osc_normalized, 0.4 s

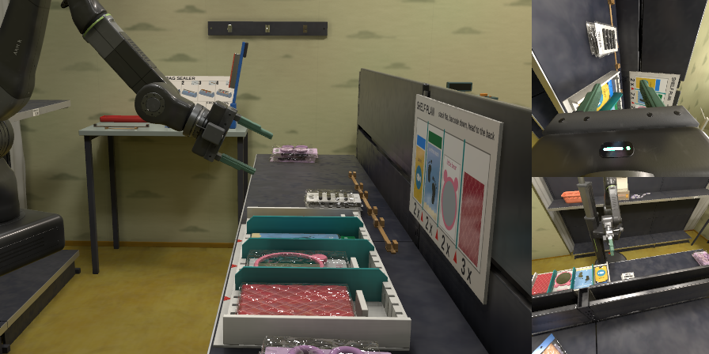R 231 -583 139, 34 -83 -44, 17 -40 90, 69. Base. Camera -819 -1061 342, 89 39 -22, 40 -92 0

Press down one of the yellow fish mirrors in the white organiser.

[0.100, 0.453, 0.104, -0.069, -0.034, 0.005, -0.48, 0.000, 0.000, 0.000]
